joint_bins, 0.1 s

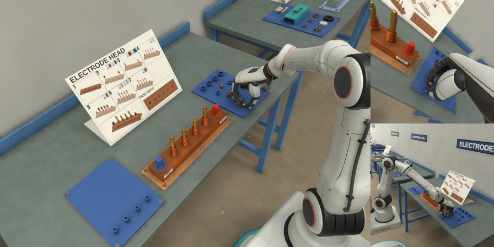R joints 39 10 114 35 43 -91, 549 -253 22, 1 0 -100, 99 13 0, 23, tips 21 44 177, 34 88 178, 9 88 178, -14 57 94, -30 55 84. Torso joints 408. Base. Camera 46 449 826, 54 -41 -73, -66 -75 -7

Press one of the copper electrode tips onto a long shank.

128 128 128 128 128 129 30 128 134 128 128 124 129 128 123 128 128 128 128 128 128 128 128 128 128 128
